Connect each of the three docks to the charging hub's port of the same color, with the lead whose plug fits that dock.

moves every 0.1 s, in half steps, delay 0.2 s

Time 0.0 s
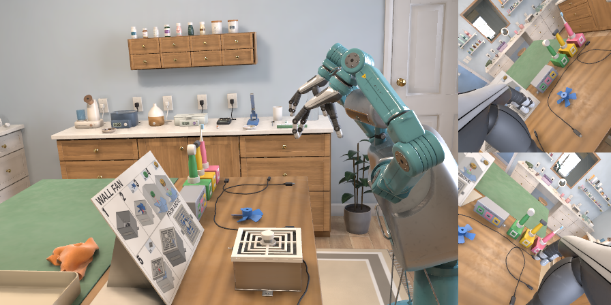C514 R566567645500600500406500533096t515488623i521606624m504606625e610555697 L558568561500600500594500467096t515512623i521394624m504394625e609573514

hold
R500496500 L500496500
R502488498e505488497 L502488498e506488499
R504476499e509476496 L504476499e513474497
R507464497500500502500e513466497 L507464497500500502500e517460495
R504456499e516460493 L504456499e519452498
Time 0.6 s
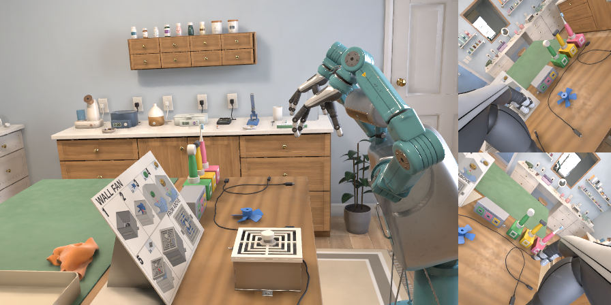C514 R566565645500600500406500533096t515488623i521606624m504606625e611553696 L558566561500600500594500467096t515512623i521394624m504394625e610571514

R502448500e519456488 L502448500e518444502
R502446500e519456486 L502446500502500500500e518442504
R502450498e517458489 L502452500e516448501
R500456500e516458491 L500456498e515450499
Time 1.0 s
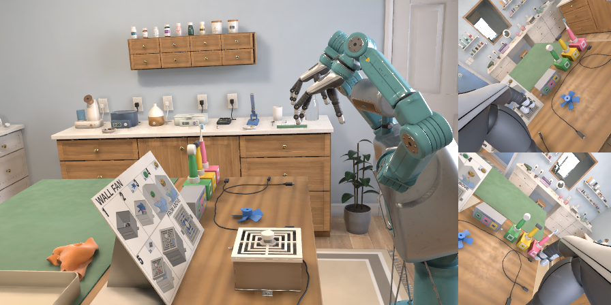C514 R567554644500600500406500533096t515488623i521606624m504606625e614544694 L559555561499600500594501467096t515512623i521394624m504394625e614559514

R498460500e513460495 L500460498e513452498
R500458500e514460493 L500460500e513450498
R502456500e514458491 L500458502e512448500
R500458500502500500500e516458493 L500458500e512450500
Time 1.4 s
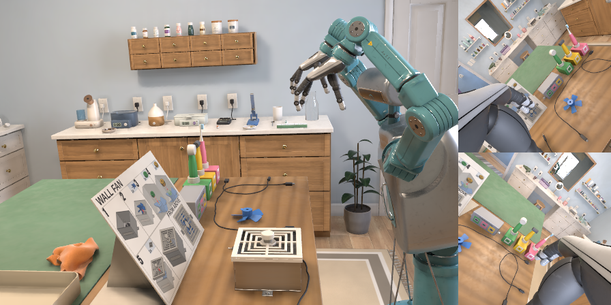C514 R567545644499600500406500533096t515488623i521606624m504606625e617535692 L559546561499600501594501467096t515512623i521394624m504394625e617549514

R500458500e514458493 L500456500e510450500
R498458500e514458493 L498456500e510448500
R498456500e514458493 L498456500e512448500
R498456500e514458493 L500456500e510448500
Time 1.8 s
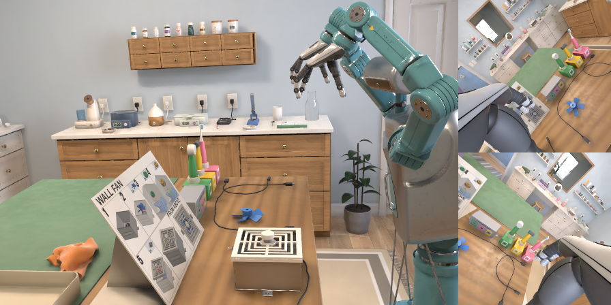C514 R567536644499600501406499533096t515488623i521606624m504606625e621527690 L559537561499600501594501467096t515512623i521394624m504394625e619538514

R500458500e513458495 L500458500e510448500
R498456502e513458495 L498456502e510448502
R498456502e512458492 L498458502e508448502
R498458502e512458492 L498456502e508448502
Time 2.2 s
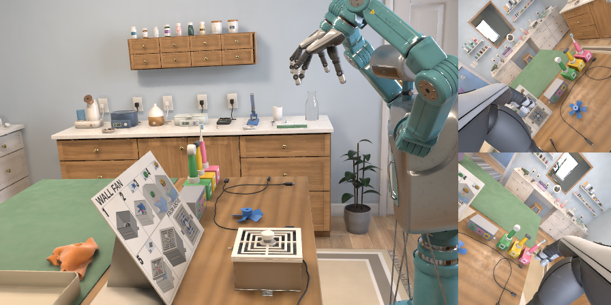C514 R567527644499600501406499533096t515488623i521606624m504606625e623518688 L559528561499600501594501467096t515512623i521394624m504394625e621527514

R498460500e511460494 L498460500500500500500e506450501
R498462502498500500500e511460494 L498462500e506452501
R496466501e509464496 L496466501e504456499
R496476501e506468501 L496474501500500500500e503462496
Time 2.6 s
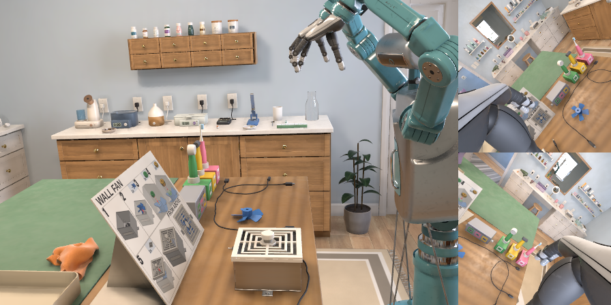C514 R567519644500600500406500533096t515488623i521606624m504606625e626509687 L559520561500600501594501467096t515512623i521394624m504394625e623517514

R496486501e502480500 L496486501e499476496
R498496502
hold
L500500500500500500500
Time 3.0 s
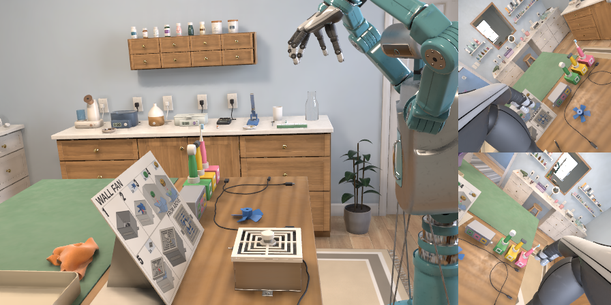C514 R566515645500600500406500533096t515488623i521606624m504606625e626505687 L558516561500600500594500467096t515512623i521394624m504394625e623512514

L502498500
hold
hold
B502505502
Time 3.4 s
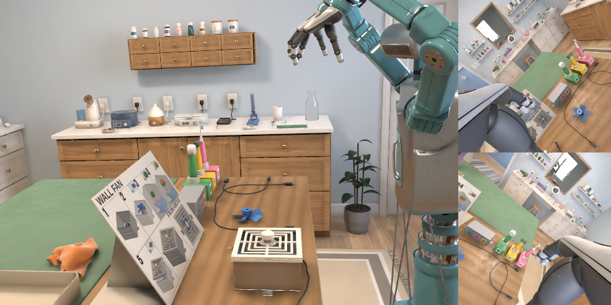C514 R566515645500600500406500533096t515488623i521606624m504606625e626505687 L558516561500600500594500467096t515512623i521394624m504394625e623512514

B506513505
B510524509
B514534512
B518542515
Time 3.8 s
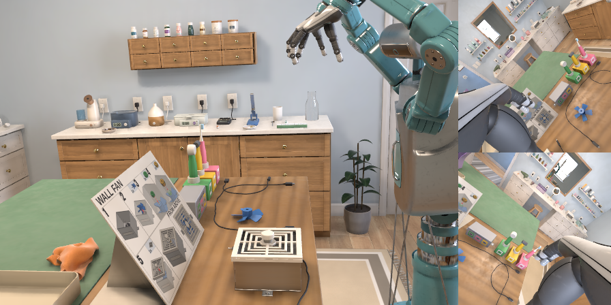C514 R562515639499600499405500532096t515488623i521606624m504606625e621505682 L555516556500600500595500468096t515512623i521394624m504394625e621512509

B521549518
B523555520
B524559521
B525561522
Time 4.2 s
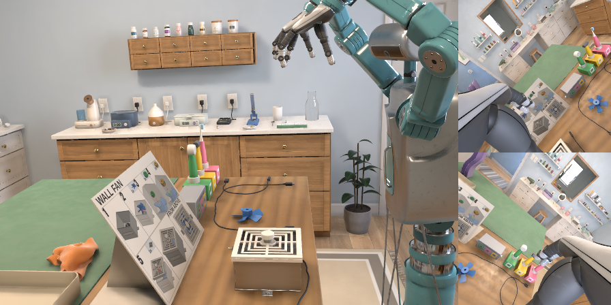C514 R546515616500600499404500527096t515488623i521606624m504606625e603505662 L543516532500600500596500473096t515512623i521394624m504394625e612512489

B525561523
B525559522
R500500500 B523556520
B521551519
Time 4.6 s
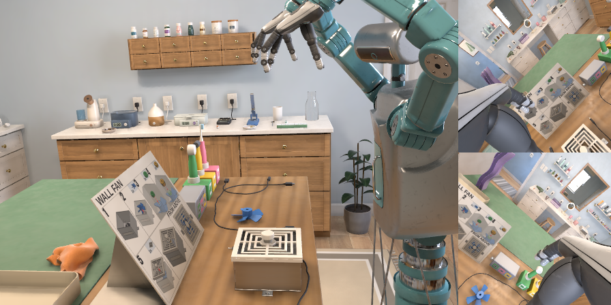C514 R527515585500600500402500520096t515488623i521606624m504606625e582505635 L531516501500600501598500480096t515512623i521394624m504394625e602512463

B518544517
B516536513
B512527510
B508517507
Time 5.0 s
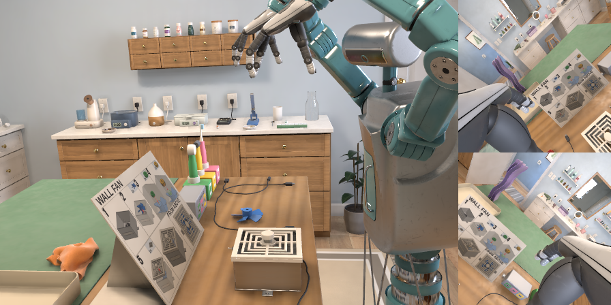C514 R515515561500600500401500515096t515488623i521606624m504606625e567505614 L522516477500600501599500485096t515512623i521394624m504394625e595512443

R503498503500500500500 B503507503
hold
hold
hold
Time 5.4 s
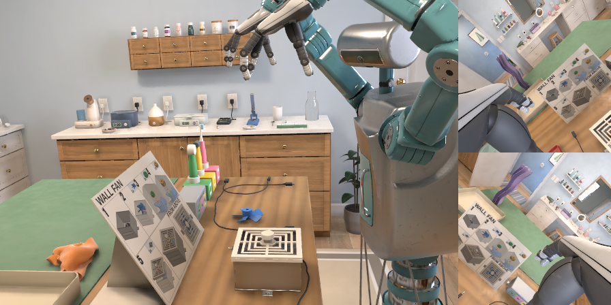C514 R512515556500600500401500514096t515488623i521606624m504606625e563505609 L521516472500600501599500486096t515512623i521394624m504394625e594512439

hold
hold
hold
E499500
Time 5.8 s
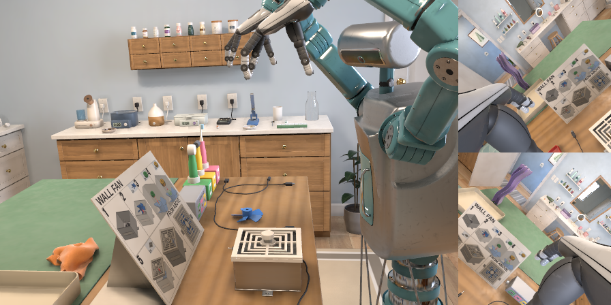C514 R512515556500600500401500514096t515488623i521606624m504606625e563505609 L521516473500600500599500486096t515512623i521394624m504394625e594512439

E486499
E459498
E426496
E394494
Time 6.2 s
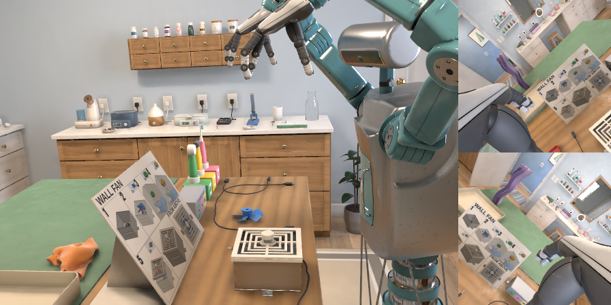C514 R512515556500600500401500514096t515488623i521606624m504606625e563505609 L521516473500600500599500486096t515512623i521394624m504394625e594512439

E371492
E361491
E364492
E381493
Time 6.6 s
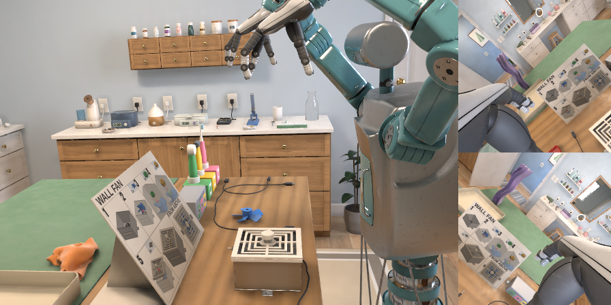C514 R512515556500600500401500514096t515488623i521606624m504606625e563505609 L521516473500600500599500486096t515512623i521394624m504394625e594512439

E410495
E446497
hold
hold
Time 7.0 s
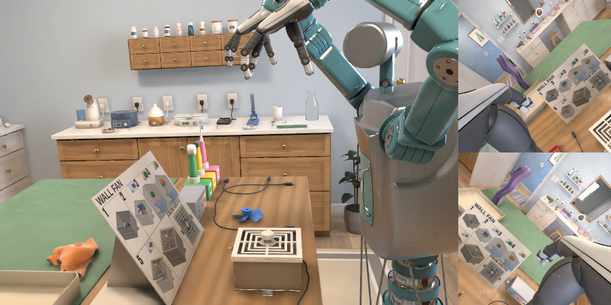C514 R512515556500600500401500514096t515488623i521606624m504606625e563505609 L521516473500600500599500486096t515512623i521394624m504394625e594512439

hold
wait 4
Ri499500500m500493500
Ri497500500m500467494
Ri495500500m501445473
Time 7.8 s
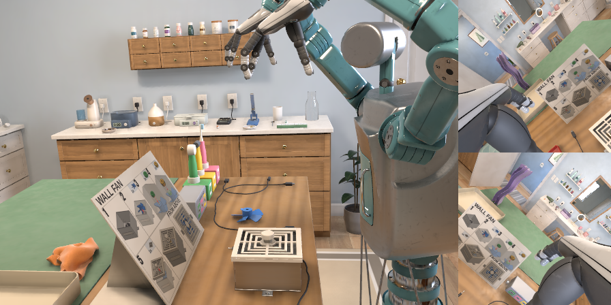C514 R512515556500600500401500514096t515488623i521606624m504606625e563505609 L521516473500600500599500486096t515512623i521394624m504394625e594512439

Ri495500500m502450457
Rm502474461
Rm501492479
Rm500498493
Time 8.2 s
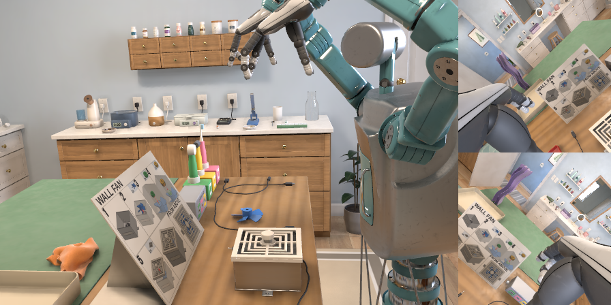C514 R512515556500600500401500514073t515488623i516605624m505547591e563505609 L521516473500600500599500486096t515512623i521394624m504394625e594512439

Rm500499495
hold
hold
R499502498497500500500
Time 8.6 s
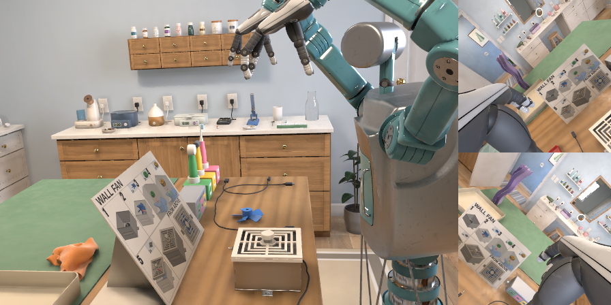C514 R512515556500600500401500514072t515488623i515605624m506543576e563505609 L521516473500600500599500486096t515512623i521394624m504394625e594512439

R498504494494502499500
R498508491490504497500
R498512487486504495500e498502507
R497514482481504494500e497502510
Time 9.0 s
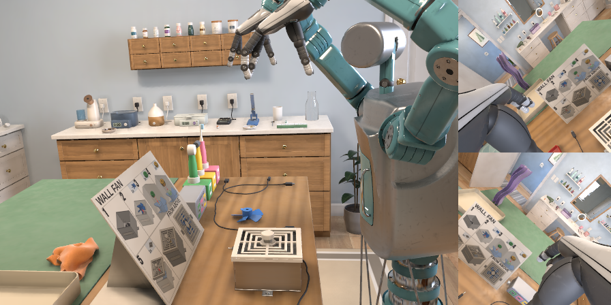C514 R512516555500600497401501515072t515488623i515605624m506543575e563506609 L521516473500600500599500486096t515512623i521394624m504394625e594512439

R496516478477508492500e497502510
R497518475472510489500e493506510
R498520470468512486500e491508514
R501522464463512483500e490508517
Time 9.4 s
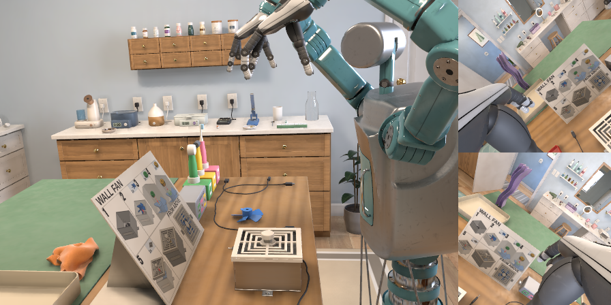C514 R512519551505598483402508519072t515488623i515605624m506543575e562506611 L521516473500600500599500486096t515512623i521394624m504394625e594512439

R505520459456514478500e489508518
R510516453453516473500e489512518
R516510444448520466500e489512518
R522504439443522460500e487514519
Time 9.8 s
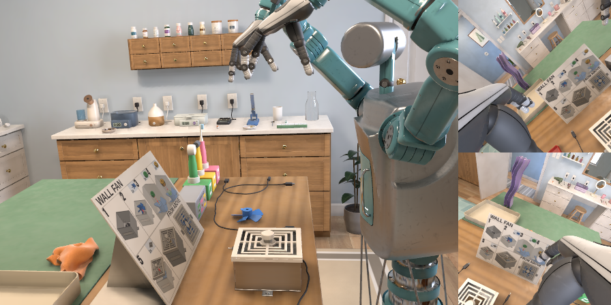C514 R512523542515588455407527523072t515488623i515605624m506543575e560508615 L521516473500600500599500486096t515512623i521394624m504394625e594512439

R531494435437522452500e485516523
R536482434435524441500e487518522
R539466434432526431500e487518522
R537452438431528419500e485520521
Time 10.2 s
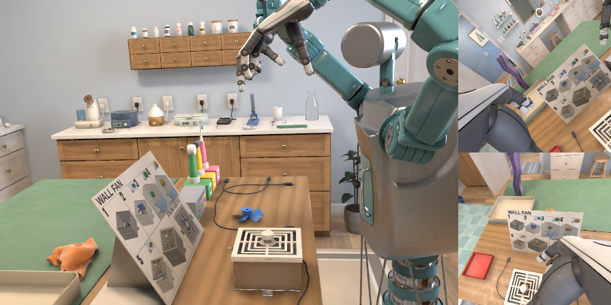C514 R518521527527555421424563518072t515488623i515605624m506543575e557511619 L521516473500600500599500486096t515512623i521394624m504394625e594512439

R532442449433530408500e485522523
R520436463436532396500e485524526
R505434476438532385500e485524526
R491436487440532375500e486522525
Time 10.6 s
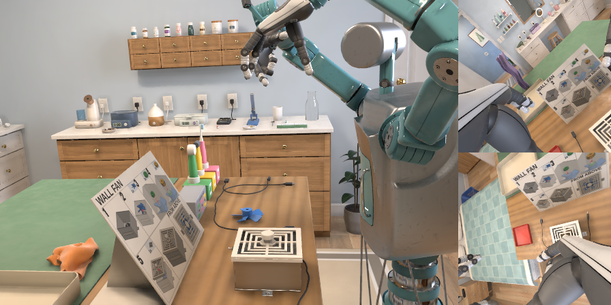C514 R525509515523495403475596489072t515488623i515605624m506543575e554515623 L521516473500600500599500486096t515512623i521394624m504394625e594512439

R475446493446530369500e487524522
R463458497450526368500e489522518
R458478496455526374500e489518508
R454502492463528386500e492514503
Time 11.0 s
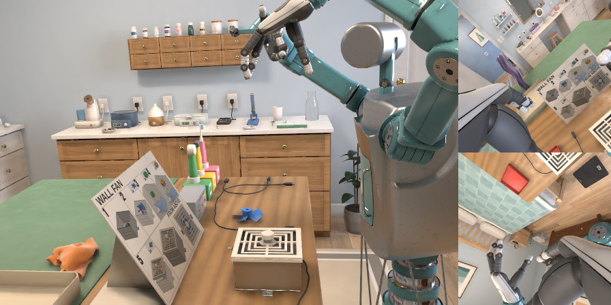C514 R520495512475456414549571449072t515488623i515605624m506543575e552519627 L521516473500600500599500486096t515512623i521394624m504394625e594512439

R452530488471532397500e495508496
R453558487479538404500e497502492
R458586494490542405500e499498488
R465614503499546407500e499498488
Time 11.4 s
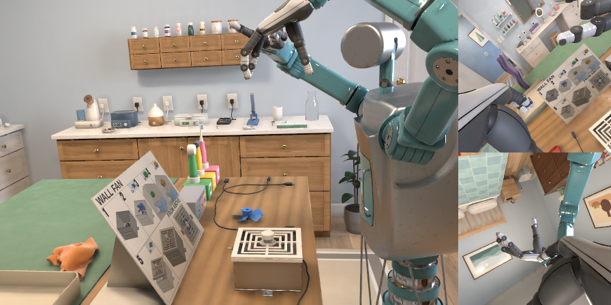C514 R508498511428476435566504425072t515488623i515605624m506543575e551521627 L521516473500600500599500486096t515512623i521394624m504394625e594512439

R476642515509550407500e499498486
R494660532514554408500e501496487
R512676551523558409500
R531680569526564407500
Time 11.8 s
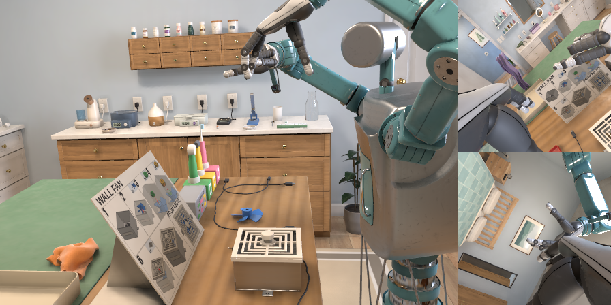C514 R501525514413532464528471408072t515488623i515605624m506543575e550521624 L521516473500600500599500486096t515512623i521394624m504394625e594512439

R543676585521576403500
R544654587508588402500e491512484
R536620573496594414500e488518484
R525590554488596429500e490516483
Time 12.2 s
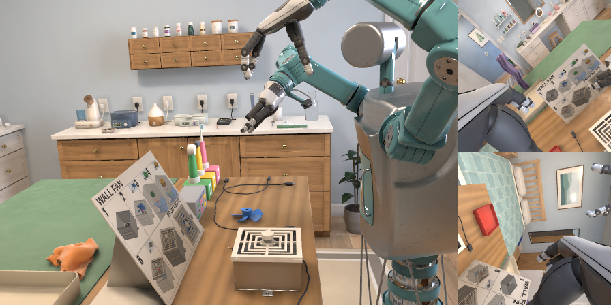C514 R510564531447585508465486408072t515488623i515605624m506543575e549522622 L521516473500600500599500486096t515512623i521394624m504394625e594512439

R518572544487596442500e488520484
R516560538489596451500
R519554536492594459500
R518550534496592464500
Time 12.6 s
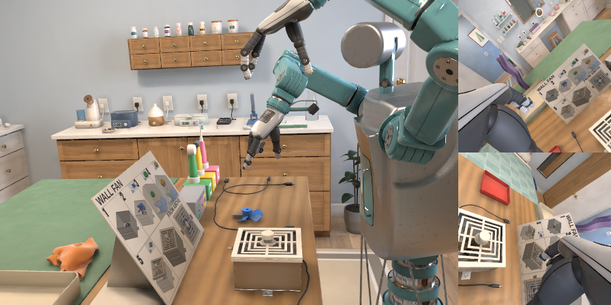C514 R517583542504599516413511452072t515488623i515605624m506543575e547526619 L521516473500600500599500486096t515512623i521394624m504394625e594512439

R519546533502590469500
R519540533505588474500
R520536535511584477500e490522490
R520532535514580482500e489526488
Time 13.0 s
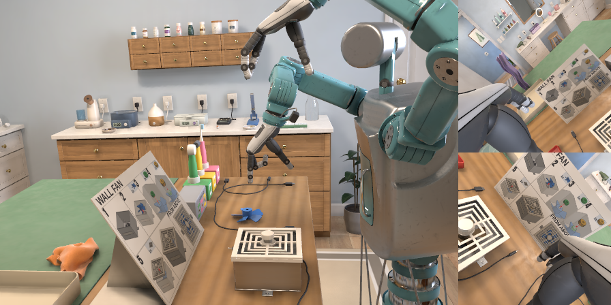C514 R523593549535594500407534513072t515488623i515605624m506543575e545530617 L521516473500600500599500486096t515512623i521394624m504394625e594512439

R521528532518574487500e491524487
R520524530520570490500
R518520531521566492500
R520516530522560493500e494514492
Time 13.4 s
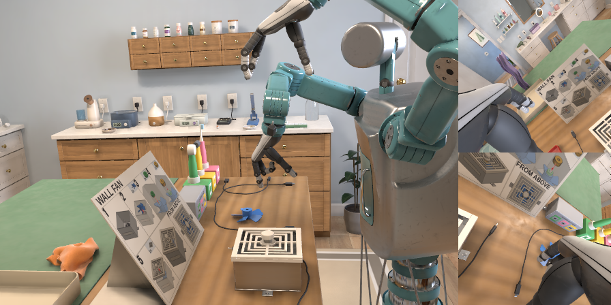C514 R527599555542590487434540563072t515488623i515605624m506543575e543535615 L521516473500600500599500486096t515512623i521394624m504394625e594512439

R519514529524554495500e494518492
R516512528523550498500e493520490
R516508525524544499500e495516494
R515504524524538499500e498510494
